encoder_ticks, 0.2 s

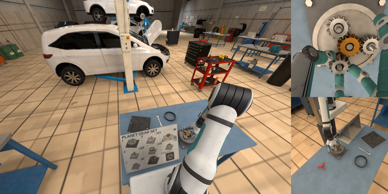R joints 49 34 116 6 29 1, 381 -345 82, 5 1 -100, 57 -82 2, 34, tips 0 -24 146, 89 -29 145, 15 21 146, -15 20 146, -89 -29 145. Torso joints 805. Base. Camera 25 165 883, 76 -18 -63, -23 -97 0
2601,2431,3370,2114,2376,2062,34,0,-24,146,89,-29,145,15,21,146,-15,20,146,-89,-29,145,805,0,0,2048

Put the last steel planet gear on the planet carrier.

2601,2445,3368,2117,2365,2058,19,0,-15,142,89,-29,145,10,14,143,-10,13,142,-90,-29,145,805,0,0,2048
